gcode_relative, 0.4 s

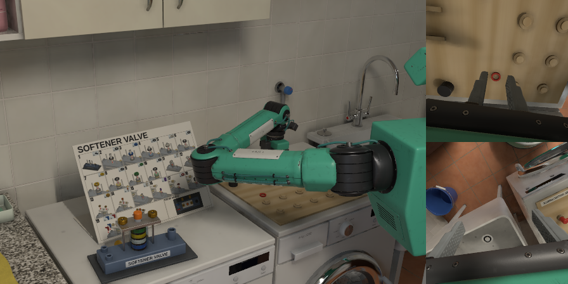R 461 -333 216, 0 0 -100, 0 100 0, 110. L 562 258 100, 0 0 -100, -97 -23 0, 30. Base. Camera -1030 911 869, 90 -25 -37, -26 -97 2

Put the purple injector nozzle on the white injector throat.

T1 G91 G1 X0.1 Y-0.4 Z-0.1
T2 G91 G1 X51.7 Y-76.3 Z-22.2
